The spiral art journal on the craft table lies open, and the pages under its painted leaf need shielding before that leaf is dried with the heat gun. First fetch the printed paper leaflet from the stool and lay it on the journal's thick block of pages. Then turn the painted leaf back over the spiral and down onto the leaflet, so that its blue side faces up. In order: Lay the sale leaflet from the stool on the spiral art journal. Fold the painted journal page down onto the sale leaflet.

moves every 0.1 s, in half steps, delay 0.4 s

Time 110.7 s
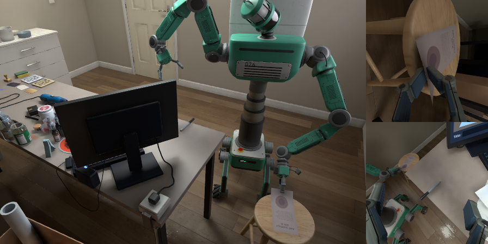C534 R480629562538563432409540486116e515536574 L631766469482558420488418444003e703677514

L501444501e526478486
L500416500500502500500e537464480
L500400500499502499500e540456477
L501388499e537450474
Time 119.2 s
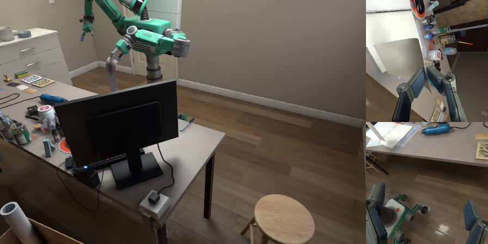C534 R292629763505562422412540526116e329536758 L386623608441557444458418461002e494604599

hold
hold
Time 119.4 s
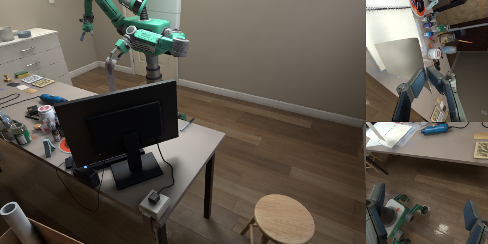C534 R291629764505562422412540527116e328536760 L385623609440557444458418461002e493604600

hold
hold
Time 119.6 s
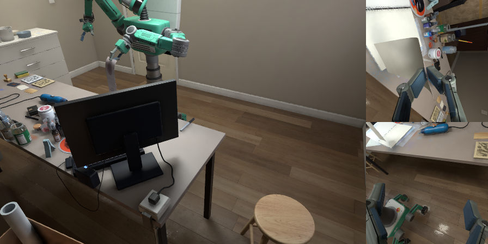C534 R291629764505563422412540527116e328536760 L385623609440557444458418461002e493604600

hold
hold
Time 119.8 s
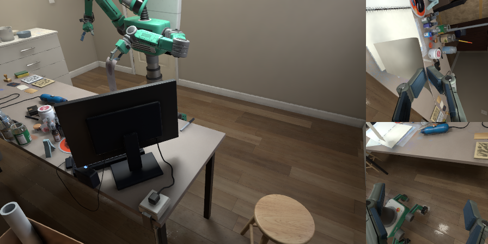C534 R291629764505563422412540527116e328536760 L385624608440557444458418461002e492604600

hold
hold
